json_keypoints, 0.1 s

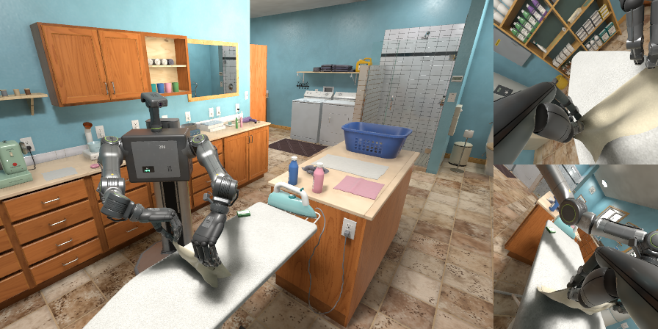R 730 204 993, 7 36 -93, -41 86 30, 0, tips 18 45 149, 26 59 149, 5 59 150, -15 58 145, -33 60 130. L 880 355 1001, 9 15 -99, -74 67 3, 0, tips 21 -51 147, 24 -70 149, 4 -59 150, -15 -59 145, -33 -61 130. Camera 1574 434 1611, -93 6 -36, 7 100 -1
{"right": {"points": [721.5, 161.6, 1104.6, 734.3, 195.6, 989.8, 726.1, 212.8, 995.7], "thumb": [17.8, 45.1, 149.1], "index": [26.4, 58.9, 149.3], "middle": [4.8, 58.9, 150.1], "ring": [-15.0, 57.5, 144.8], "little": [-33.0, 60.1, 129.6]}, "left": {"points": [868.9, 337.3, 1118.9, 872.4, 361.4, 1001.0, 887.2, 348.0, 1000.3], "thumb": [20.8, -51.1, 147.3], "index": [24.4, -70.2, 149.1], "middle": [4.4, -59.3, 150.4], "ring": [-14.8, -58.8, 144.9], "little": [-33.1, -60.6, 130.2]}}

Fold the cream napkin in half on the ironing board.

{"right": {"points": [716.8, 169.7, 1129.5, 725.5, 203.8, 1014.3, 717.7, 221.2, 1020.6], "thumb": [19.7, 65.5, 142.3], "index": [24.4, 48.7, 145.5], "middle": [5.2, 53.4, 147.6], "ring": [-15.0, 58.3, 144.8], "little": [-32.9, 60.7, 129.6]}, "left": {"points": [869.5, 340.0, 1144.9, 863.1, 369.8, 1028.4, 878.2, 356.8, 1026.0], "thumb": [18.8, -58.0, 145.3], "index": [24.4, -67.1, 148.1], "middle": [4.9, -55.1, 148.4], "ring": [-14.8, -58.7, 144.9], "little": [-33.2, -60.6, 130.2]}}
